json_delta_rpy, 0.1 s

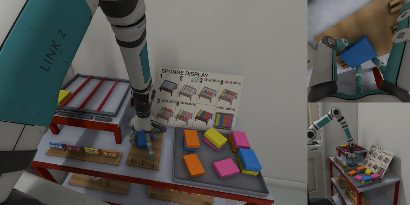R 518 -7 36, 0 0 -100, -31 95 0, 78, tips 0 -47 147, 113 -36 129, 28 38 146, -28 38 146, -112 -37 129. Base. Camera 99 -156 596, 76 20 -62, 29 -96 5

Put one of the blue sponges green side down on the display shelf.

{"arm": {"grip": 0.43, "thumb": {"thumb_x": 0.0, "thumb_y": 3.6, "thumb_z": 0.0}, "middle": {"middle_x": -2.0, "middle_y": -3.0, "middle_z": 0.0}, "ring": {"ring_x": 2.0, "ring_y": -3.0, "ring_z": 0.0}}}
